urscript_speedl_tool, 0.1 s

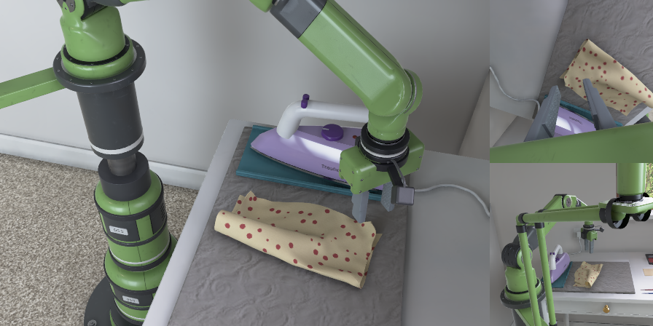R 196 658 557, 6 100 2, -91 6 -41, 40. Camera 769, 0 70 71, 100 0 0

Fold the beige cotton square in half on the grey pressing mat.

speedl(in_tool([0.006, 0.008, -0.011, 0.00, 0.00, 0.00]), a=5)
rq_move(156)
